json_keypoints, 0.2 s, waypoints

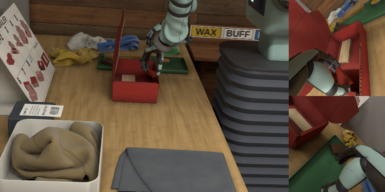R 374 -275 104, 0 0 -100, 100 -1 0, 62, tips 12 2 104, 18 76 105, 3 77 105. L 426 48 111, 0 0 -100, -64 76 0, 41, tips 12 -11 104, 18 -67 105, 4 -63 105. Base. Camera 569 1490 645, -8 -91 -40, -100 5 7
{"right": {"points": [373.6, -275.9, 223.8, 332.7, -274.9, 103.8, 414.7, -275.7, 103.9], "thumb": [12.2, 1.9, 104.4], "index": [17.5, 76.1, 105.1], "middle": [3.4, 76.8, 105.3]}, "left": {"points": [425.8, 49.0, 231.1, 406.0, 71.7, 111.1, 445.2, 25.2, 111.2], "thumb": [12.2, -11.4, 104.3], "index": [18.4, -66.8, 105.3], "middle": [3.8, -62.9, 104.9]}, "base": [0.0, 0.0, 0.000]}

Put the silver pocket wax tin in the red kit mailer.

{"right": {"points": [353.0, -313.0, 221.3, 311.8, -312.2, 101.3, 393.8, -313.0, 101.2], "thumb": [12.3, 1.9, 104.4], "index": [17.5, 76.3, 105.1], "middle": [3.4, 76.6, 105.3]}, "left": {"points": [437.3, 46.3, 231.6, 421.0, 61.5, 111.4, 455.2, 30.9, 111.7], "thumb": [13.4, -20.6, 103.6], "index": [17.6, -58.0, 104.2], "middle": [4.1, -62.5, 104.8]}}
